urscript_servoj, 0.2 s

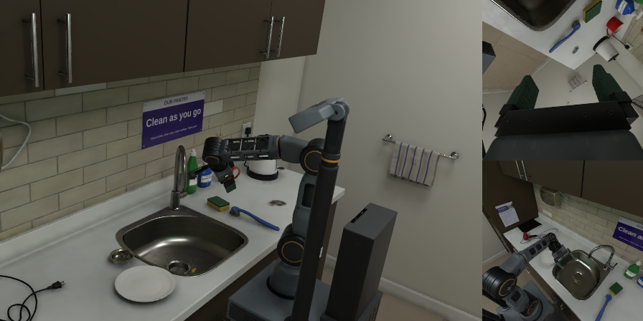R joints -17 -10 115 -42 81 -37, 394 -29 1227, 16 -64 -75, 86 -29 43, 94. Torso joints 542. Camera -461 1254 1888, 49 -80 -36, -82 -56 11
servoj([-0.2905, -0.1693, 2.0028, -0.7316, 1.4068, -0.6542])
rq_move(0)
set_torso([0.542])

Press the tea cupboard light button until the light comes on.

servoj([-0.2611, -0.2331, 2.0181, -0.6878, 1.2930, -0.6461])
